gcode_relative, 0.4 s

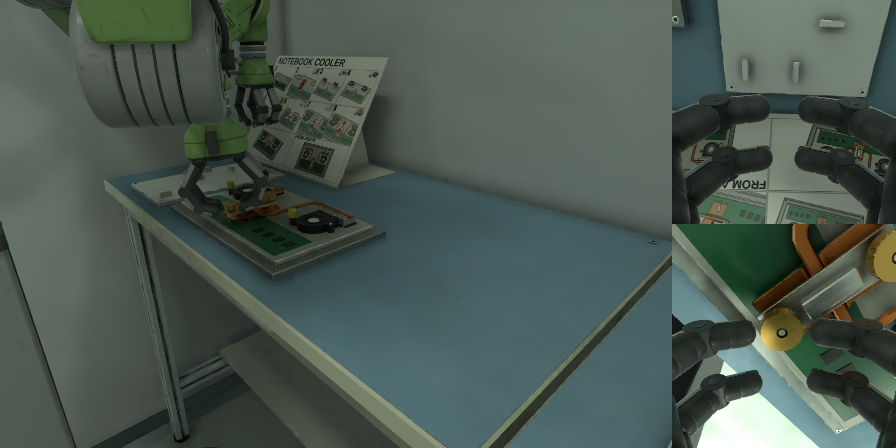R 225 17 37, 6 -7 -100, 84 -54 8, 30, tips 19 -24 130, 18 23 130, -18 22 131, -18 -23 130. L 463 317 106, 0 0 -100, -2 100 0, 15, tips 18 15 130, 18 -16 131, -18 -15 130, -18 15 130. Base. Camera -62 -585 283, 59 70 -39, 76 -65 -1

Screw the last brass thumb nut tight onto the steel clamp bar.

T1 G91 G1 X0.0 Y0.0 Z0.0 A-0.1 B0.0 C0.8 S17.6
T1 M100 (thumb) 0.0 3.0 0.1
T1 M100 (index) 0.0 -5.3 0.0
T1 M100 (middle) 0.0 -5.4 0.0
T1 M100 (ring) 0.0 5.3 0.0
T2 G91 G1 X0.0 Y0.0 Z0.0 A0.0 B0.0 C0.0 S15.3
